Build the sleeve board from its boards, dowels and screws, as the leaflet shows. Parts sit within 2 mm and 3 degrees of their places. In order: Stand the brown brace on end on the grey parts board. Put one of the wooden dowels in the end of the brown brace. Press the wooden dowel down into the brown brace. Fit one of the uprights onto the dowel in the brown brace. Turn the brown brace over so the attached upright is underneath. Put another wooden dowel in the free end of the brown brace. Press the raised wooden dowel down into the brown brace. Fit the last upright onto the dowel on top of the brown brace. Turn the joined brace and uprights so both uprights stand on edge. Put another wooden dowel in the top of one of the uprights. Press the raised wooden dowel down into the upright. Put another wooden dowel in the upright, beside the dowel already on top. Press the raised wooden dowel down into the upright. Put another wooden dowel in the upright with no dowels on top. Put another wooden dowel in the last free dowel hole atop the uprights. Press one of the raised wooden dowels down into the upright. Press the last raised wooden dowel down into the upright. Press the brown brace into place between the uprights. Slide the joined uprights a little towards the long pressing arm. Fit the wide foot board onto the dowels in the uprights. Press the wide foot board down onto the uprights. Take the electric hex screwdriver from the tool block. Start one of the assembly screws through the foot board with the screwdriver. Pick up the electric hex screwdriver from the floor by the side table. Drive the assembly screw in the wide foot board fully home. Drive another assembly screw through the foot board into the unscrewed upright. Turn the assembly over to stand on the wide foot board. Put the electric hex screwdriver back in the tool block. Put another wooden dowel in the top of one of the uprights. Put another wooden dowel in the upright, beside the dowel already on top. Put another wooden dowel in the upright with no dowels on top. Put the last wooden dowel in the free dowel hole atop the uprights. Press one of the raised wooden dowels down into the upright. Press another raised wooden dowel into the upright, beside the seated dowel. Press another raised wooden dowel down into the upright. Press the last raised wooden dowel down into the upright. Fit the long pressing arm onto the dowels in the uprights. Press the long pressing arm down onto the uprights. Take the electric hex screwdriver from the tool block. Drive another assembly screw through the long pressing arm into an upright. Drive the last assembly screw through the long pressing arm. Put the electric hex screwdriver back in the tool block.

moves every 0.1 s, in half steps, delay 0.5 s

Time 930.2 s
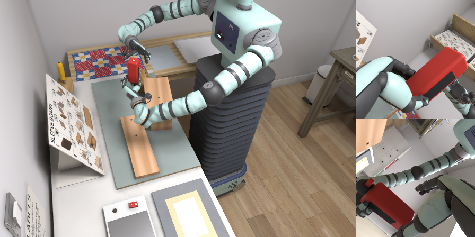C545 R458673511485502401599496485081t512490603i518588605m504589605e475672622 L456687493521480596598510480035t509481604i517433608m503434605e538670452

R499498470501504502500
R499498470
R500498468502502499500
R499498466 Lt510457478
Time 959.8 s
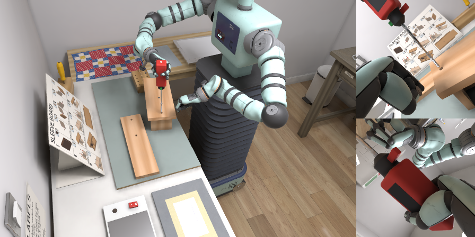C545 R486666472494507400600494493018t511526602i516567609m503546604e473667590 L507713475465594499587532536000t518463568i514460605m506464563e591670425

R499498503
hold
R502500503503498501500
R504502502
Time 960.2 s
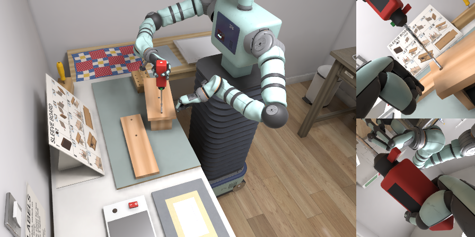C545 R487666473494507400600494493018t511526602i516567609m503546604e473667590 L507713475465594499587532536000t518463568i514460605m506464563e591670425

R503502501
R503504501
R501506502
R500496504
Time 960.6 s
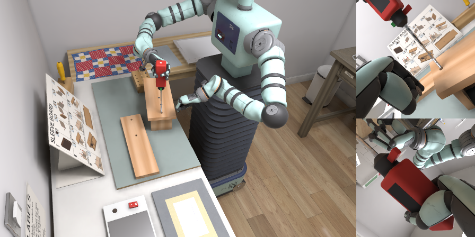C545 R486667473494507400600494494018t511526602i516567609m503546604e473667590 L507713475466594499587532536000t518463568i514460605m506464563e591670425

hold
hold
hold
hold
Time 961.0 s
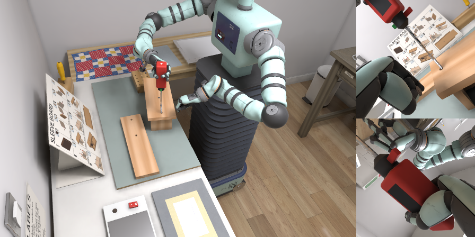C545 R487668472495508400600494494018t510526602i516567609m503546604e473668590 L507713475465594499587532536000t518463568i514460605m506464563e591670425

hold
hold
R502494503
R502492503
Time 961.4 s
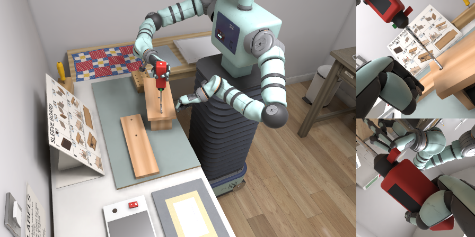C545 R486668472495508400600494494018t511526602i516567609m503546604e473667590 L507713475466594499587532536000t518463568i514460605m506464563e591670425

R501492502
R503492501
hold
R503496501
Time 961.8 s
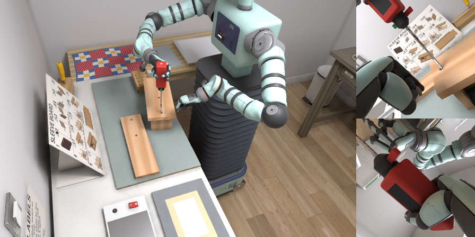C545 R487667472495508400600495494018t511526602i516567609m503546604e473667590 L507713475465594499587532536000t518463568i514460605m506464563e591670425

R501498502t508537481i500483498m501492497
R501500502
R501502502
R502502503503500501500
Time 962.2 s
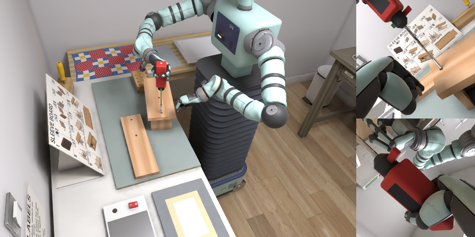C545 R487667472495508400600495494018t511526602i516567609m503546604e473667590 L507713475465594499587532536000t518463568i514460605m506464563e591670425

R502504503
R501496502500500500500
hold
hold
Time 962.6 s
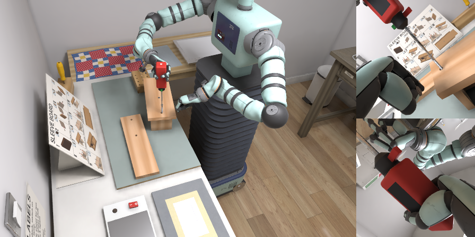C545 R487667472495508400600494494018t512526602i516568609m503546604e473667589 L507713475465594499587532536000t518463568i514460605m506464563e591670425

R502496503
hold
hold
Rt505537480i500483498
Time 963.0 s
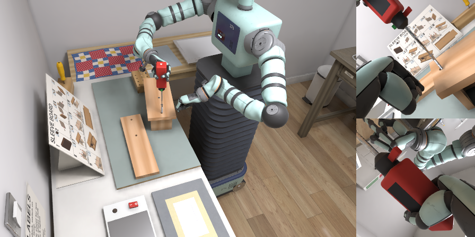C545 R487667471495509401600495494018t513526602i516568609m503546604e473667589 L507713475465594499587532536000t518463568i514460605m506464563e591670425

hold
hold
R501492502
R499492503
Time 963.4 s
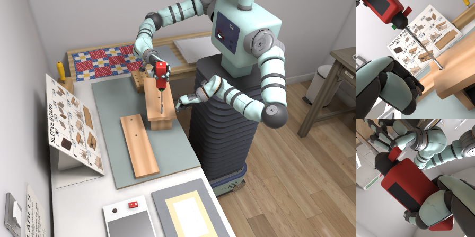C545 R487667472495508401600495494018t513526602i516568609m503546604e473667589 L507713475465594499587532536000t518463568i514460605m506464563e591670425

R499492503
R499494503
R501494502
R501494502
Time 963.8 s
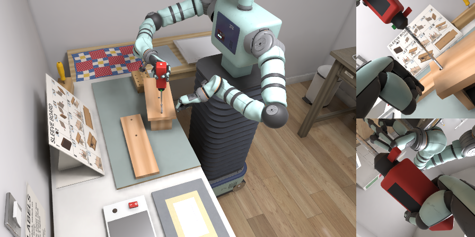C545 R487667471495508400600495494018t512526602i517568609m503546604e473667589 L507713475466594499587532536000t518463568i514460605m506464563e591670425

hold
R500496504
hold
hold
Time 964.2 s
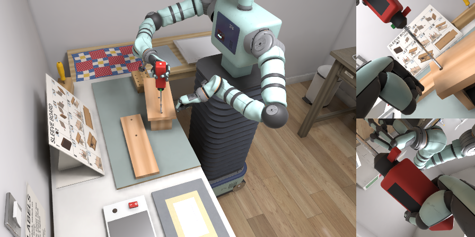C545 R486667471495508400600495494018t512526602i517568609m503546604e473667589 L507713475465594499587532536000t518463568i514460605m506464563e591670425

hold
R504496502
hold
R506496503
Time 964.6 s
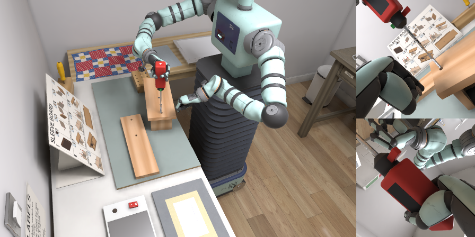C545 R486667471495508400600495494018t512526602i517568609m503546604e473666589 L507713475465594499587532536000t518463568i514460605m506464563e591670425

hold
hold
R502496503
hold
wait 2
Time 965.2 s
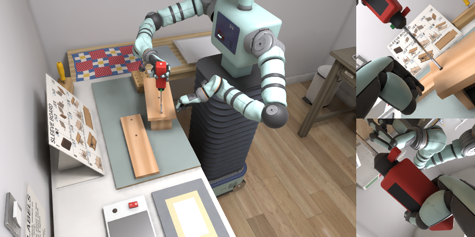C545 R487667471495508400600495494018t512526602i517568609m503546604e473667589 L507713475465594499587532536000t518463568i514460605m506464563e591670425

R503496505
R503498505
R502498503
R501498502
hold
R502498503
R502500503
R502500503
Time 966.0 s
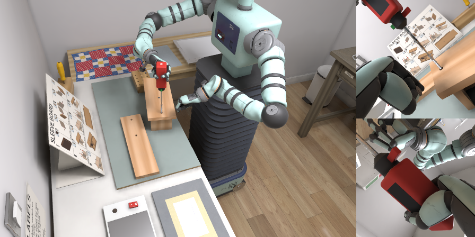C545 R487667471495508400600495494018t512526602i517568609m503546604e473667589 L507713475465594499587532536000t518463568i514460605m506464563e591670425

R502500503
R502500503
R502500503
R500500504
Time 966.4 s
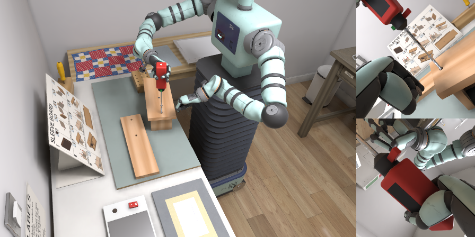C545 R487668471495508400600495494018t512526602i517568609m503546604e473667589 L507713475465594499587532536000t518463568i514460605m506464563e591670425

R502502503
R502502503
R502502503
R502502503
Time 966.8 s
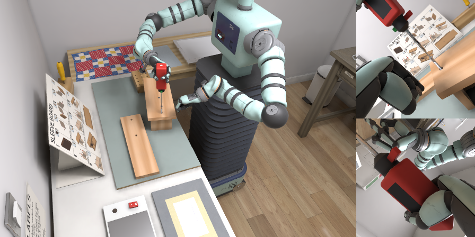C545 R487669471495508400600495494018t512526602i517568609m503546604e473668589 L507713475465594499587532536000t518463568i514460605m506464563e591670425

R500502504
R500502504
R502502503
R502500503
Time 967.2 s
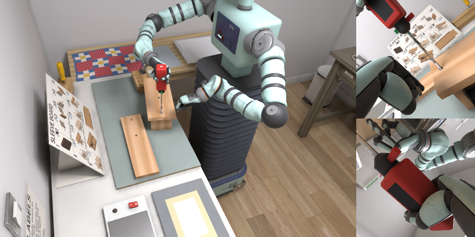C545 R487670471495508400600495494018t512526602i517568609m503546604e474669589 L507713475465594499587532536000t518463568i514460605m506464563e591670425

R502500503
hold
R503498505
hold
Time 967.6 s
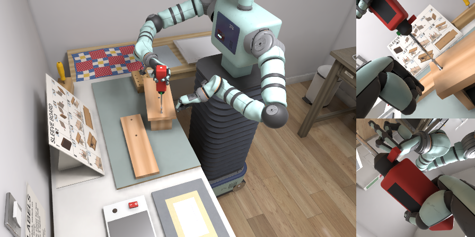C545 R487672471495508400600495494018t512526602i517567609m503546604e474670589 L507713475466594499587532536000t518463568i514460605m506464563e591670425

R502498503
hold
hold
L500496507
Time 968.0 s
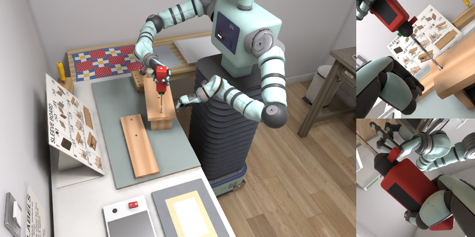C545 R487672471495508400600495494018t512526602i517567609m503546604e474670589 L507713475465594499587532536000t518463568i514460605m506464563e591670425

L496498514
L494498522
L495498531
L492500542
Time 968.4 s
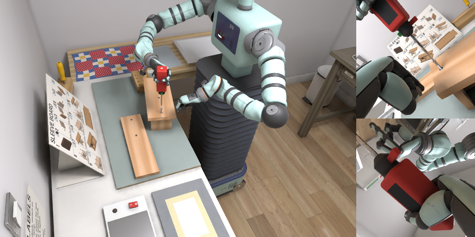C545 R487672471495508401600495494018t511526602i517567609m503546604e474670589 L507713475465594499587532536000t518463568i514460605m506464563e591670425

L489500548
L486498552e456540528
L486498552
L484500551
